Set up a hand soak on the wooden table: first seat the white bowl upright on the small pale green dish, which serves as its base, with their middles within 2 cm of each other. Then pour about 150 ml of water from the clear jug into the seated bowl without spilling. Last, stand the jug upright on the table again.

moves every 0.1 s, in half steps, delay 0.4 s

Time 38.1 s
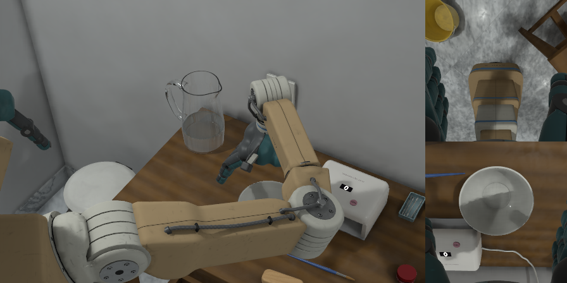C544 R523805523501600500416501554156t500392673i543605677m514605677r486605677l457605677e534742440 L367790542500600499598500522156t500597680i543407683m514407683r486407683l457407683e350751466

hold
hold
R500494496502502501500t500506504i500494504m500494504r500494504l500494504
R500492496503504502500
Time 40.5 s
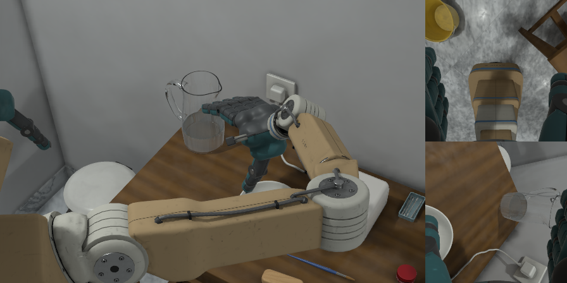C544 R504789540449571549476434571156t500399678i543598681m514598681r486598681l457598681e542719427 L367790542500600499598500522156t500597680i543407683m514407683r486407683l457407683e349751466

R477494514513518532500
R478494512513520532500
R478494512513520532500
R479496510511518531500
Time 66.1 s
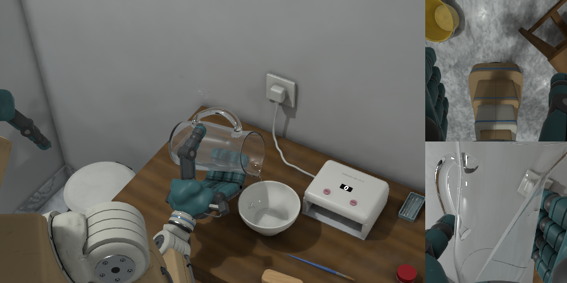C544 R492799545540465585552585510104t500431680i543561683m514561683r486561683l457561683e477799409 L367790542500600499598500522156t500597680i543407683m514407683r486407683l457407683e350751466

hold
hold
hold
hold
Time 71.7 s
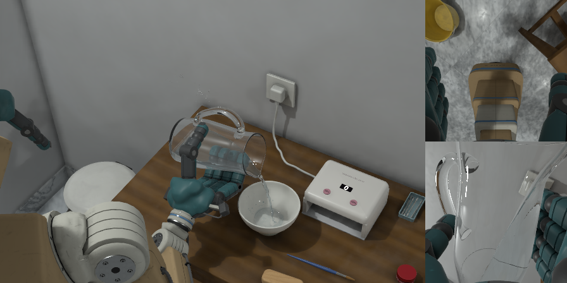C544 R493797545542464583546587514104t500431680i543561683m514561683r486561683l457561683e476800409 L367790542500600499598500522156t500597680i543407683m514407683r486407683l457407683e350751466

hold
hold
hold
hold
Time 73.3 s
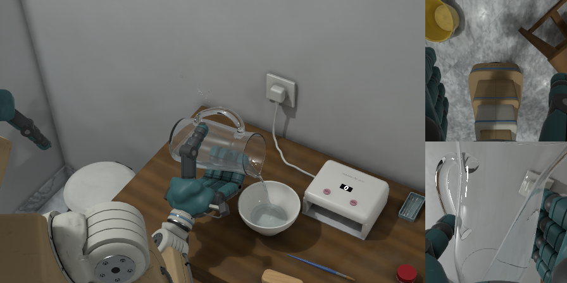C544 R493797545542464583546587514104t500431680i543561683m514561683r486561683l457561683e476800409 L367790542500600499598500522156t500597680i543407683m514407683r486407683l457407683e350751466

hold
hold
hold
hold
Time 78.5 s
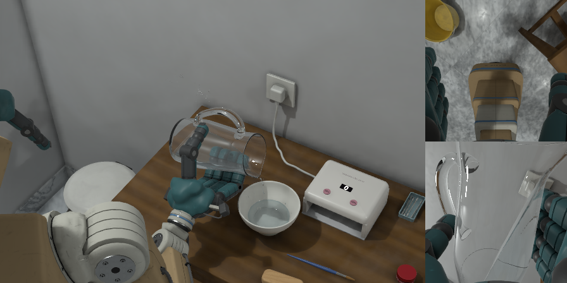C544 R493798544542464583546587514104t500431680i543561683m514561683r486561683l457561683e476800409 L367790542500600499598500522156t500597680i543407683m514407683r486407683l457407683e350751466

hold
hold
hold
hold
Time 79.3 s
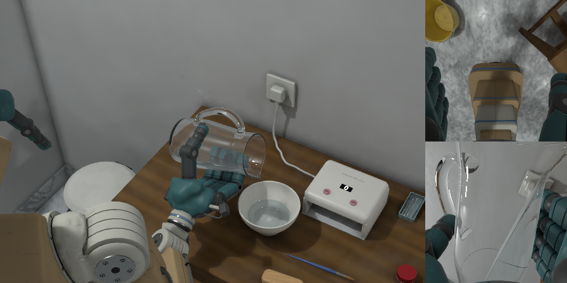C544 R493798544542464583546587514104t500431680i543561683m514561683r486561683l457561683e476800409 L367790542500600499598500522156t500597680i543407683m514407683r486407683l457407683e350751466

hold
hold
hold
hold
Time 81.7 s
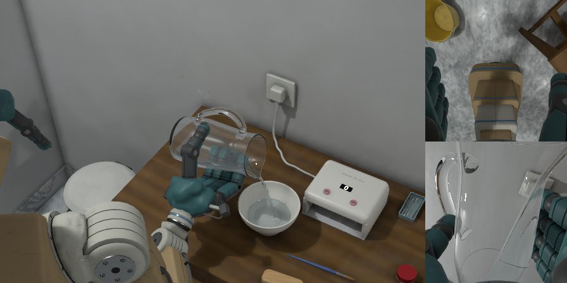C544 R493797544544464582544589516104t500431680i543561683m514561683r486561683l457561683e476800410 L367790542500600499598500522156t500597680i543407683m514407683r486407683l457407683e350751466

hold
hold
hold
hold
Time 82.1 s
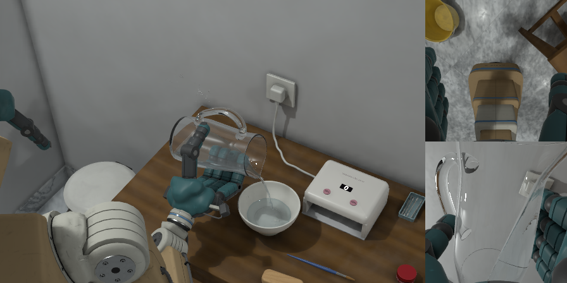C544 R493797544544464582544589516104t500431680i543561683m514561683r486561683l457561683e476800410 L367790542500600499598500522156t500597680i543407683m514407683r486407683l457407683e350751466

hold
hold
hold
hold
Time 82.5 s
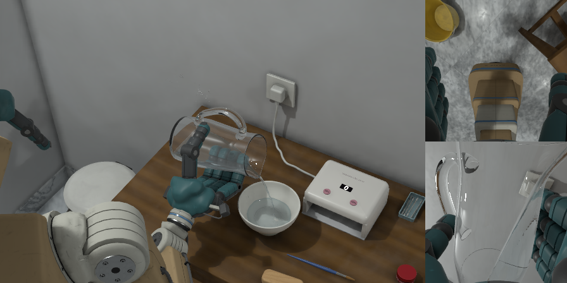C544 R493797544544464582544589516104t500431680i543561683m514561683r486561683l457561683e476800410 L367790542500600499598500522156t500597680i543407683m514407683r486407683l457407683e350751466

hold
hold
hold
hold
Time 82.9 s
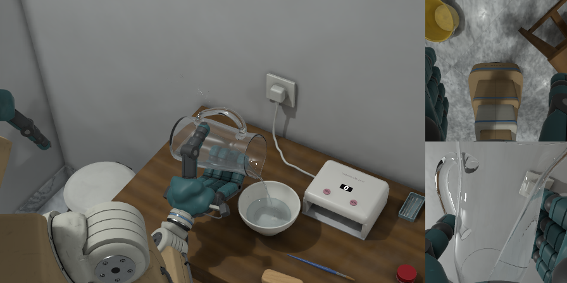C544 R493797544544464582544589516104t500431680i543561683m514561683r486561683l457561683e476800410 L367790542500600499598500522156t500597680i543407683m514407683r486407683l457407683e350751466

hold
hold
hold
hold
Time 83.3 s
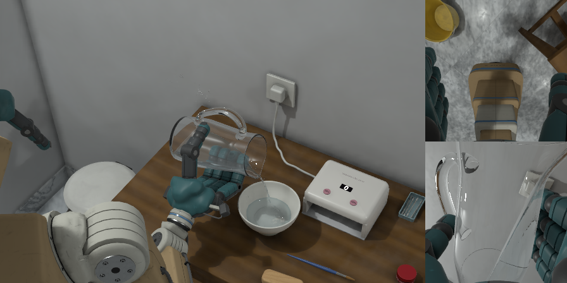C544 R493797544544464582544589516104t500431680i543561683m514561683r486561683l457561683e476800410 L367790542500600499598500522156t500597680i543407683m514407683r486407683l457407683e350751466

hold
hold
hold
hold
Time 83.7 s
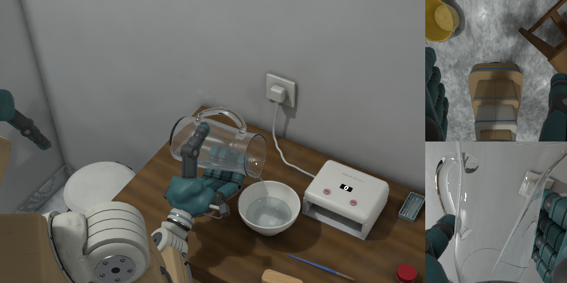C544 R493797544544464582544589516104t500431680i543561683m514561683r486561683l457561683e476800410 L367790542500600499598500522156t500597680i543407683m514407683r486407683l457407683e350751466

hold
hold
hold
hold
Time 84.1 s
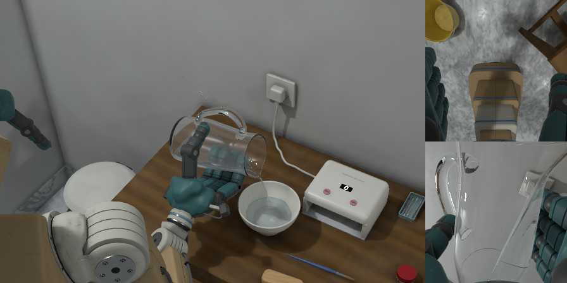C544 R493797544544464582544589516104t500431680i543561683m514561683r486561683l457561683e476800410 L367790542500600499598500522156t500597680i543407683m514407683r486407683l457407683e350751466

hold
hold
hold
hold
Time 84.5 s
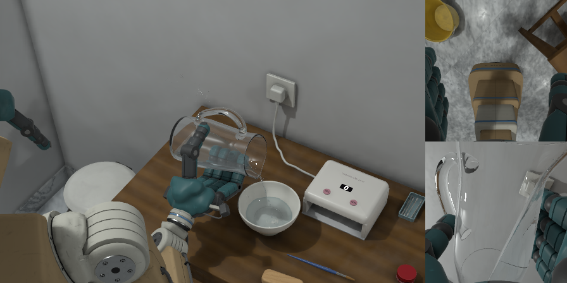C544 R493797544544464582544589516104t500431680i543561683m514561683r486561683l457561683e476800410 L367790542500600499598500522156t500597680i543407683m514407683r486407683l457407683e350751466

hold
hold
hold
hold
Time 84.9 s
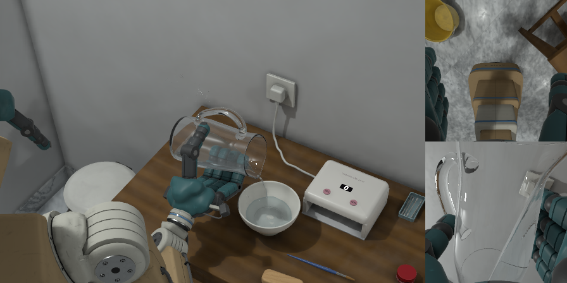C544 R493797544544464582544589516104t500431680i543561683m514561683r486561683l457561683e476800410 L367790542500600499598500522156t500597680i543407683m514407683r486407683l457407683e350751466

hold
hold
hold
hold
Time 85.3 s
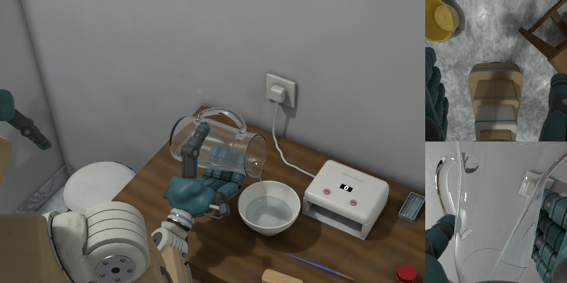C544 R493797544544464582544589516104t500431680i543561683m514561683r486561683l457561683e476800410 L367790542500600499598500522156t500597680i543407683m514407683r486407683l457407683e350751466

hold
hold
hold
hold
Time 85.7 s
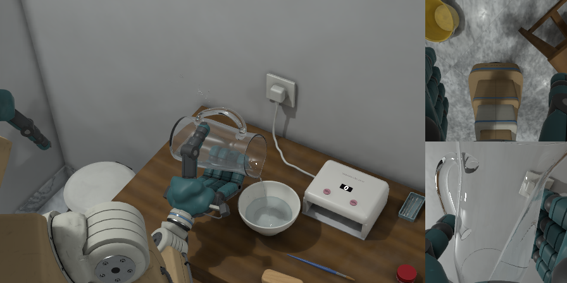C544 R493797544544464582544589516104t500431680i543561683m514561683r486561683l457561683e476800410 L367790542500600499598500522156t500597680i543407683m514407683r486407683l457407683e350751466

hold
hold
hold
hold
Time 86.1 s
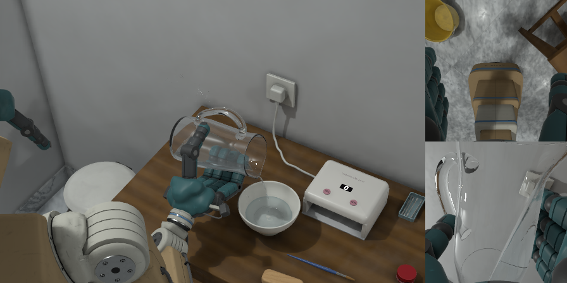C544 R493797544544464582544589516104t500431680i543561683m514561683r486561683l457561683e476800410 L367790542500600499598500522156t500597680i543407683m514407683r486407683l457407683e350751466

hold
hold
hold
hold
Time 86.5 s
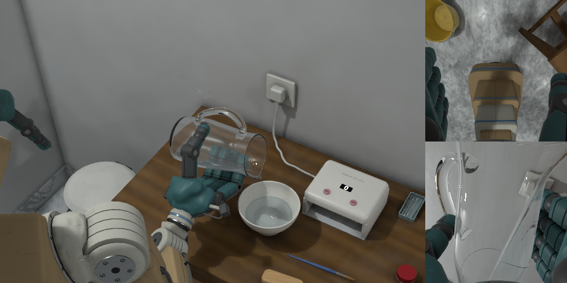C544 R493797544544464582544589516104t500431680i543561683m514561683r486561683l457561683e476800410 L367790542500600499598500522156t500597680i543407683m514407683r486407683l457407683e350751466

hold
hold
hold
hold
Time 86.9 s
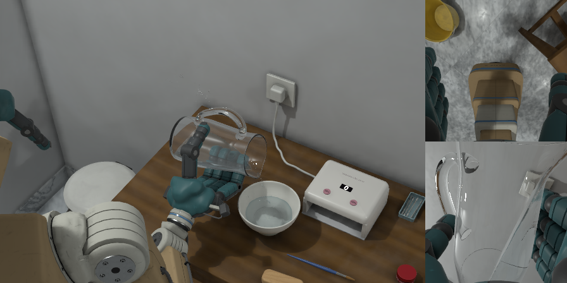C544 R493797544544464582544589516104t500431680i543561683m514561683r486561683l457561683e476800410 L367790542500600499598500522156t500597680i543407683m514407683r486407683l457407683e350751466

hold
hold
hold
R498492499500500500500
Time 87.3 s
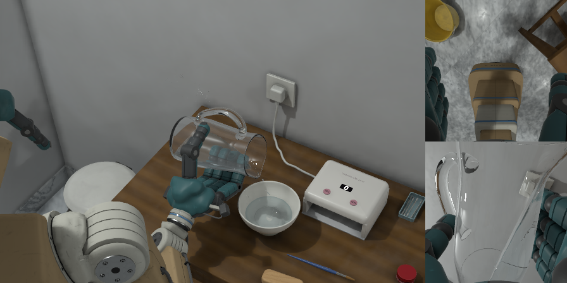C544 R493797544544464582544589516104t500431680i543561683m514561683r486561683l457561683e476800410 L367790542500600499598500522156t500597680i543407683m514407683r486407683l457407683e350751466

R497494498498500496500
R497494498497500493500
R498494499495500492500
R497496501495500492500
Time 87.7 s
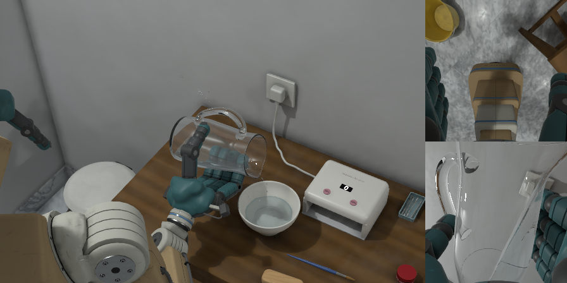C544 R493797544544464582544589516104t500431680i543561683m514561683r486561683l457561683e476800410 L367790542500600499598500522156t500597680i543407683m514407683r486407683l457407683e350751466

R497498501495500490500
R498498499495500490500
R498496499493500489500
R497496498493500489500
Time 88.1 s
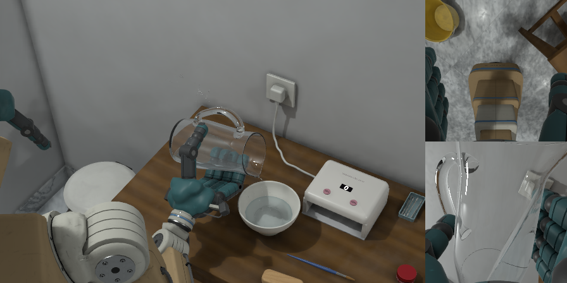C544 R493798545542465584549587512104t500431680i543561683m514561683r486561683l457561683e476799409 L367790542500600499598500522156t500597680i543407683m514407683r486407683l457407683e350751466

R496492500495500490500
R497490498495500492500
R498488499497500493500
R498490499497500493500
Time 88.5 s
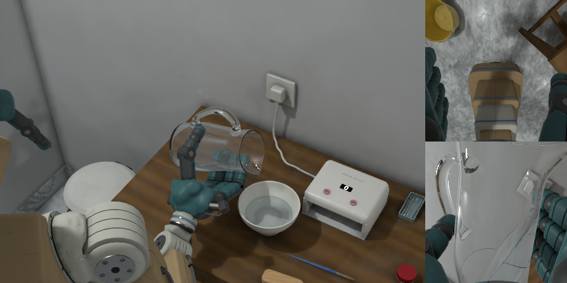C544 R492799545539466586556582507104t500431680i543561683m514561683r486561683l457561683e478799408 L367790542500600499598500522156t500597680i543407683m514407683r486407683l457407683e350751466

R498490499498500496500
R498490499498500499500
hold
hold
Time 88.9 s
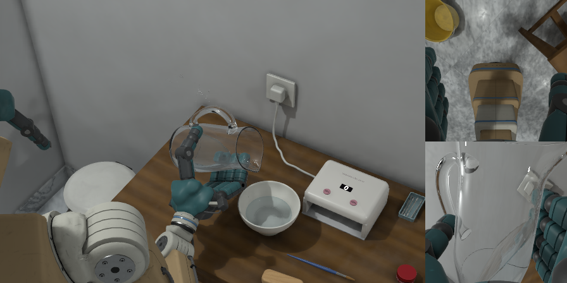C544 R492799545536467587562578504104t500431680i543561683m514561683r486561683l457561683e479799407 L367790542500600499598500522156t500597680i543407683m514407683r486407683l457407683e350751466

hold
hold
hold
hold
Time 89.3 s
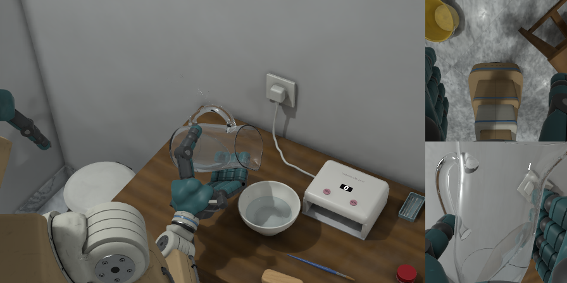C544 R492799545536468588564577503104t500431680i543561683m514561683r486561683l457561683e479799407 L367790542500600499598500522156t500597680i543407683m514407683r486407683l457407683e350751466

hold
R499492497
hold
hold
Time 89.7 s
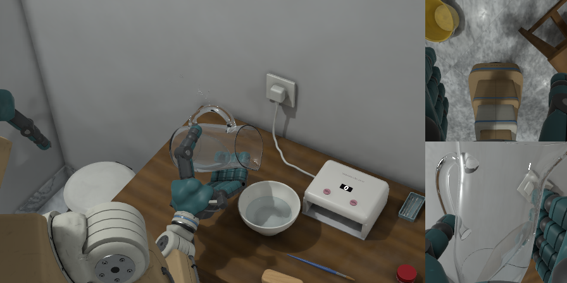C544 R492799545536468588564577503104t500431680i543561683m514561683r486561683l457561683e479799407 L367790542500600499598500522156t500597680i543407683m514407683r486407683l457407683e350751466

hold
hold
hold
hold
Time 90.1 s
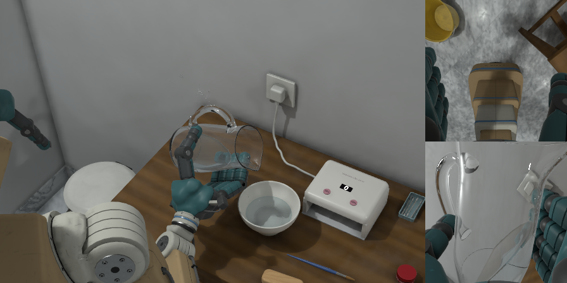C544 R492799545536468588564577503104t500431680i543561683m514561683r486561683l457561683e479799407 L367790542500600499598500522156t500597680i543407683m514407683r486407683l457407683e350751466

hold
hold
hold
hold
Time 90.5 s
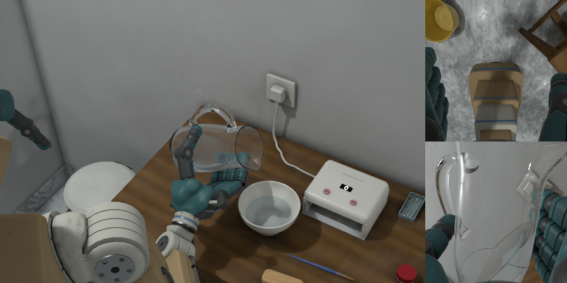C544 R492799545536468588564577503104t500431680i543561683m514561683r486561683l457561683e479799407 L367790542500600499598500522156t500597680i543407683m514407683r486407683l457407683e350751466

hold
R498490499500500500500
R499492502
R498492503501498498500
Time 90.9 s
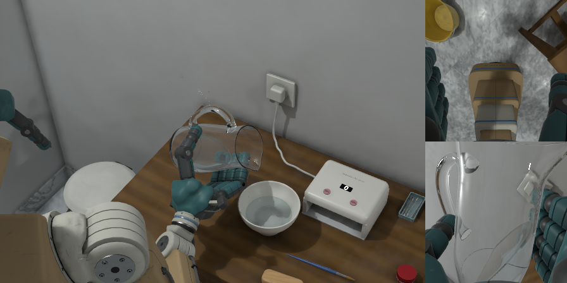C544 R492799545536468588564577503104t500431680i543561683m514561683r486561683l457561683e479799407 L367790542500600499598500522156t500597680i543407683m514407683r486407683l457407683e350751466

R497492505499498497500
R496490510496500495500
R495490511497500493500
R496490514495498492500
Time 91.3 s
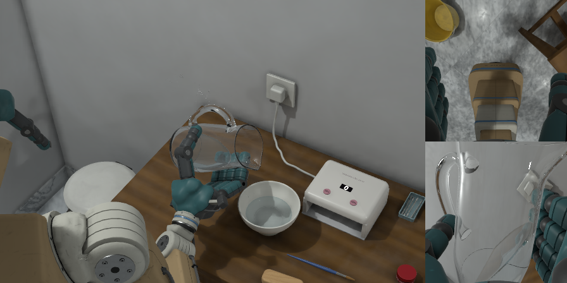C544 R492799545535468588564577502104t500431680i543561683m514561683r486561683l457561683e480799407 L367790542500600499598500522156t500597680i543407683m514407683r486407683l457407683e350751466

R498492515494498491500
R497490517495498490500
R495490518494498487500
R494490520492498486500
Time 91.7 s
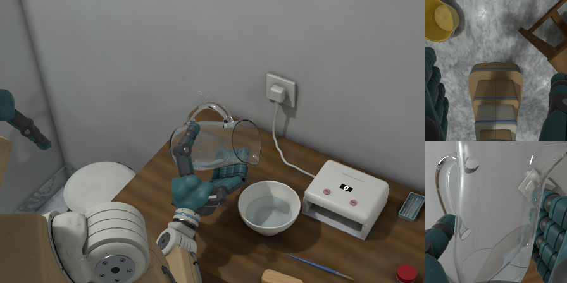C544 R491799548533469589568573501104t500431680i543561683m514561683r486561683l457561683e480798409 L367790542500600499598500522156t500597680i543407683m514407683r486407683l457407683e350751466

R493490522491498485500
R495492523491498485500
R495492523491498485500
R494490525489498484500
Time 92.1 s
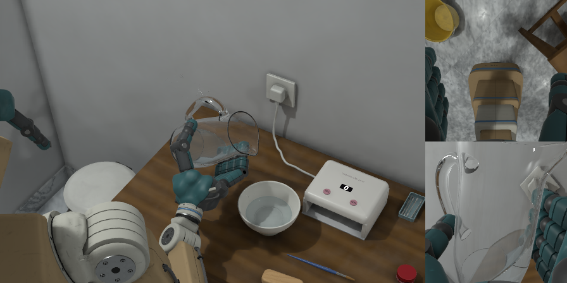C544 R491799552528471591575566498104t500431680i543561683m514561683r486561683l457561683e483798411 L367790542500600499598500522156t500597680i543407683m514407683r486407683l457407683e350751466

R493490526490498482500
R495490527492496483500
R496492528491496485500
R496492528491498485500
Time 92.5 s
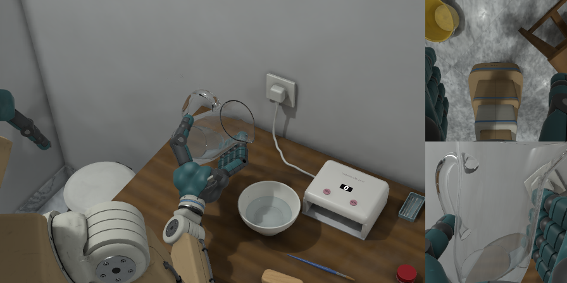C544 R490799557524474594582557494104t500431680i543561683m514561683r486561683l457561683e485797414 L367790542500600499598500522156t500597680i543407683m514407683r486407683l457407683e350752466

R493490529492498483500
R493492529490498482500
R493492529490496482500
R493494529492496483500
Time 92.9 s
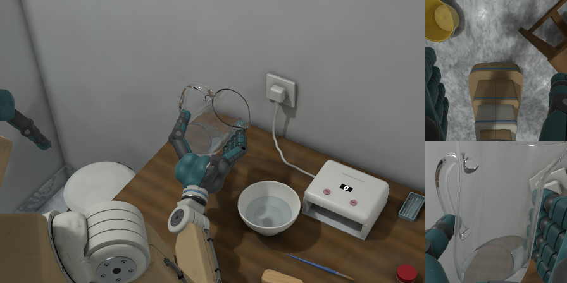C544 R489799564518480596590543492104t500431680i543561683m514561683r486561683l457561683e488795419 L367790542500600499598500522156t500597680i543407683m514407683r486407683l457407683e350752466

R493496529492498483500
R491496530492498483500
R491496530490496482500
R492498528490496482500
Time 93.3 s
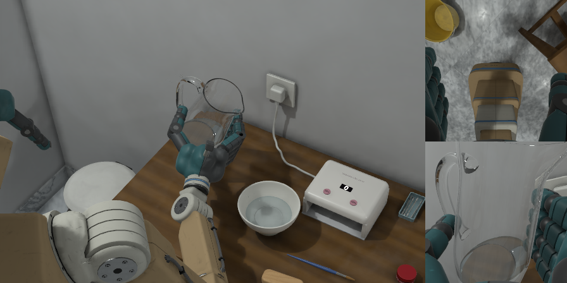C544 R488800571514485598595528491104t500431680i543561683m514561683r486561683l457561683e489794424 L367790542500600499598500522156t500597680i543407683m514407683r486407683l457407683e350752466

R493498529492498483500
R492498528492498486500
R492498528492498486500t500527501i500488500m500488500r500488500l500488500
R493498526494498487500
